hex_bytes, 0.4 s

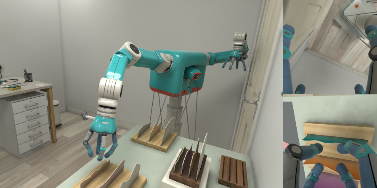R -118 351 492, -13 96 -24, 94 20 28, 34, tips 0 -24 123, 24 0 123, 0 24 123, -24 0 123. L 676 131 1266, 0 100 0, -70 0 -71, 126, tips 0 73 123, 73 0 123, 0 -73 123, -73 0 123. Base. Camera 451, 1 28 96, 100 -5 0

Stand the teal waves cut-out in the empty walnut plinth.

9189027B976B8B37FAB81800800800800800800800800800800800800800800800800800800000800800800800800800800800800800800800800800800
